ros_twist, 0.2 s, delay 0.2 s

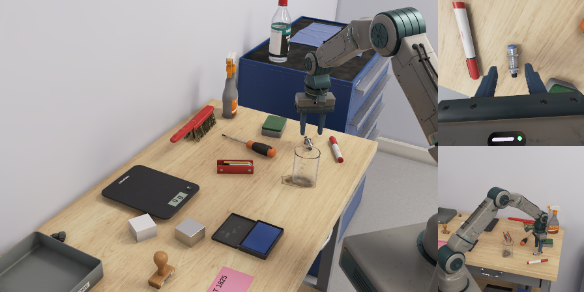R 649 74 57, 0 -1 -100, 19 98 -1, 44. Camera -600 745 821, 82 -25 -51, -27 -96 2

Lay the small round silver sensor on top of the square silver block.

twist: {linear: {x: 0.000, y: 0.004, z: -0.012}, angular: {x: 0.00, y: 0.00, z: 0.00}}
gripper: {position: 0.044}
